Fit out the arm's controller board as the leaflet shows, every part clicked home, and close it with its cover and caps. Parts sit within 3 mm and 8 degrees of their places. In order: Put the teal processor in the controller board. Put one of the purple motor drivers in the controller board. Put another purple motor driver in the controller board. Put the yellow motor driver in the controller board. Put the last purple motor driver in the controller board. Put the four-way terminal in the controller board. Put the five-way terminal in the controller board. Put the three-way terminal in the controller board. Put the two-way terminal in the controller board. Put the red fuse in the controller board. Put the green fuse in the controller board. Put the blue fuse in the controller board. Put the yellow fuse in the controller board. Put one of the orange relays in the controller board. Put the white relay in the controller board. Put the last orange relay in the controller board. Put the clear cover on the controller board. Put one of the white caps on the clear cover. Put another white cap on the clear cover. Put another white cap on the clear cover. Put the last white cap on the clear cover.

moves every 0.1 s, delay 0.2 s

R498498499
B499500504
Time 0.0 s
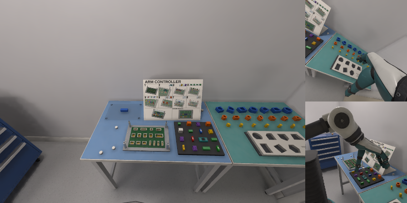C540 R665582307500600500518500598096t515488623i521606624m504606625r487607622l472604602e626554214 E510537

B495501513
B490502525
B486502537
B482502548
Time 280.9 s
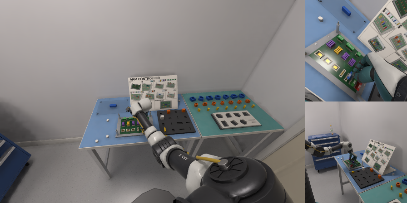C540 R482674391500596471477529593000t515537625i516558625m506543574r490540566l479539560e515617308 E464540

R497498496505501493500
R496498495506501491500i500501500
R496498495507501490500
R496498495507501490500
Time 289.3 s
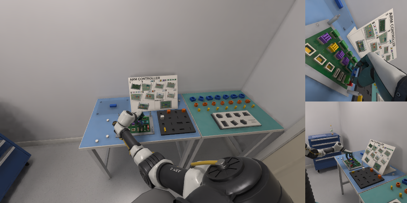C540 R482669390542591506492497600013t515527624i515565625m506545563r490542556l478542551e503622293 E464540

R519496507499500512500
R520497508499500512500
R521497507498499512500
R521496507498499512500
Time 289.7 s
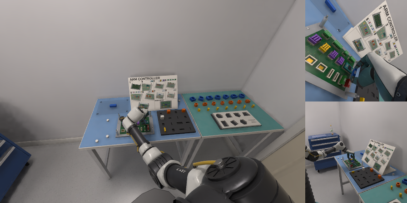C540 R488668393526597505492497600013t515527624i515565625m506545563r490543556l478542551e511625293 E464540

R521497507499500512500
R520497507499500512500
R521497506499500511500
R521496504499500509500
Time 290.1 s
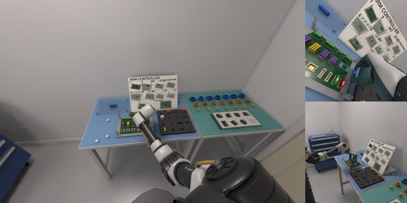C540 R496668396509600503492497600013t515527624i515565625m506545563r490543556l478542551e523627296 E464540

R521498502499500506500
R522498502500500503500
R523499501500500502500
R524499501500500502500
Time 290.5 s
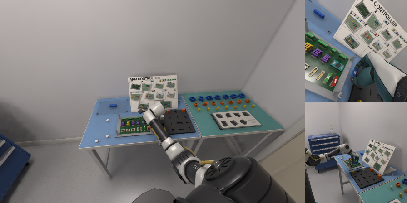C540 R504668398497600502492498600013t515527624i515565625m506545563r490543556l478542551e535627297 E464540

R524499500500500502500
R525499500500500502500
R525499499500499502500
R526499499500500502500
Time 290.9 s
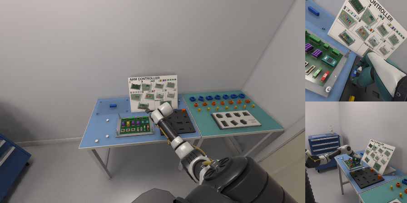C540 R514668398495600502492498600013t515527624i515565625m506545563r490543556l478542551e545626297 E464540

R525499500500500502500
R525499500500500502500
R524499500500500502500
R524500500500500502500
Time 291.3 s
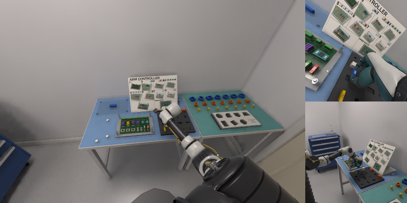C540 R524669398492600502491497600013t515527624i515565625m506545563r490543556l478542551e556623297 E464540

R524501501500500502500
R521503501499500502500
R517505500500500502500
R512508499
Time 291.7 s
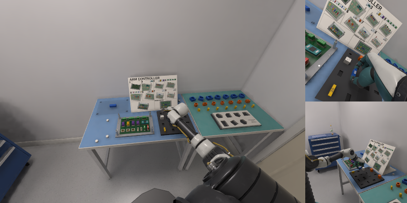C540 R534669399489599502491497600013t515527624i515565625m506545563r490543556l478542551e566619297 E464540

R508510499500500500500
R505510499
R503510499
R502508499
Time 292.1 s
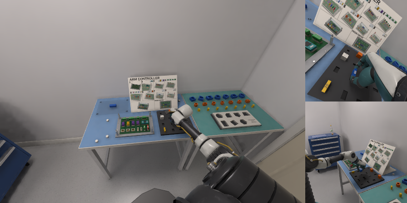C540 R538673399487599501491498600013t515527624i515565625m506545563r490543556l478542551e569618296 E464540

R502505500
R501503500
R500502500
hold
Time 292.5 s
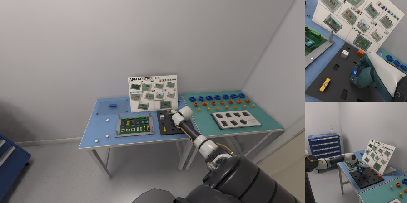C540 R540677399488599501491498600013t515527624i515565625m506545563r490543556l478542551e568618296 E464540

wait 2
R500499498
R500500498
R500500498500501500500
R500500498
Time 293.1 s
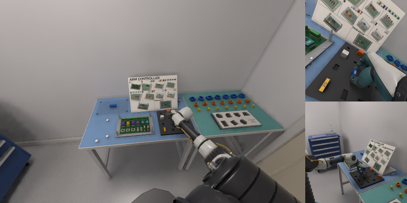C540 R540678399488599501491498600013t515527624i515565625m506545563r490543556l478542551e567619296 E464540

hold
R500499498
hold
hold
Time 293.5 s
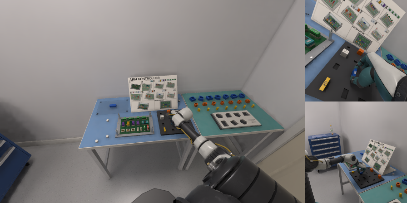C540 R540679399488599501492498600013t515527624i515565625m506545563r490543556l478542551e567619296 E464540

hold
R499499499500501499500
R499500499
R499500499
hold
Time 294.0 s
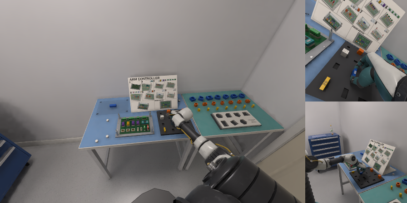C540 R540679398488599501493498600013t515527624i515565625m506545563r490543556l478542551e567619296 E464540

R500500499
hold
hold
hold
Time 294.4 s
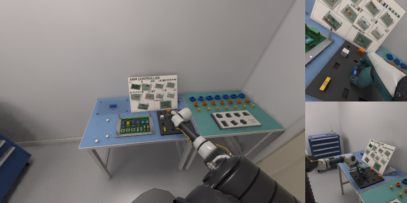C540 R540680398488599501493498600013t515527624i515565625m506545563r490543556l478542551e567619296 E464540

hold
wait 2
R500499499
R500500499
hold
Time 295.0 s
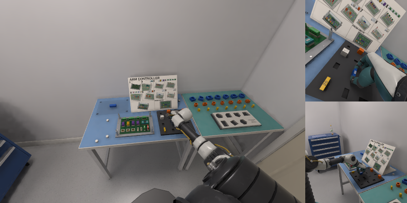C540 R540680398488599501493498600013t515527624i515565625m506545563r490543556l478542551e567620296 E464540

R499500499
Rt499509498
hold
hold
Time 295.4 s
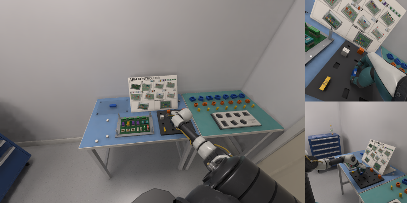C540 R540680398488599501493498600013t515527624i515565625m506545563r490543556l478542551e566620296 E464540

hold
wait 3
Rt501505499i501495499
Rt501500500i500499500
Rt500498500i500502500
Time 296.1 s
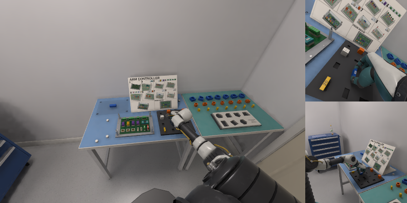C540 R540680398488599501493498600013t513527624i515565625m506545563r490543556l478542551e566620296 E464540

Rt500496500i500504500
Rt500494500i500506500m500500502r500499502l500499501
Rt501496500m500499507r500500504l501498505
Rt501498500m500499508r500499504l500499503
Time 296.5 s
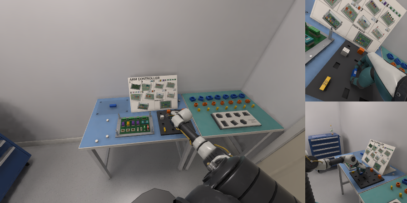C540 R540680398488599501493498600018t514524624i515568625m506545563r490543556l478542551e566620296 E464540

Rt501500500m500499507l500498505
Rm500500505r500497504l500499504
Rm500500502r500498505
Rm500500502
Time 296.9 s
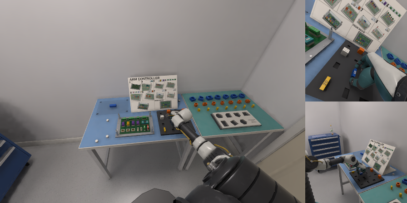C540 R540680398488599501493498600022t515521624i515573626m506543571r490542561l478540556e566620296 E464540

Rl501500501
Rr500500501
Rm500500501
R499499500l500500501
R499500500500500498500
R499500500500499496500
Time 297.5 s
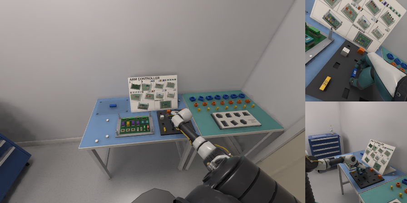C540 R540680398488599501493498600022t515521624i515573626m506543574r490540566l479539559e566620296 E464540

R498500499500499495500
R498499499499499495500
R498499499499499495500
R499499500500499496500
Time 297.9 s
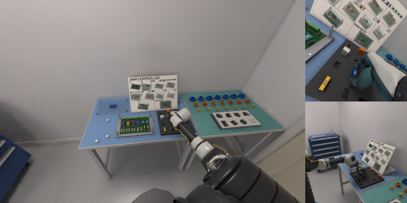C540 R540681399493600501492499600022t515521624i515573626m506543574r490540566l479539560e564620296 E464540

R499500499500500497500
R499499499500500498500
hold
hold
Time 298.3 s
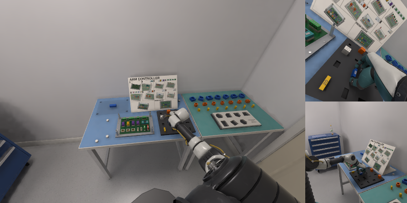C540 R540682399499600500491500600022t515521624i515573626m506543574r490540566l479539560e562621297 E464540

Rt500505500i500494500
hold
Rt500505500i500494500
Rt500505500i500493500
R500498498i500493500
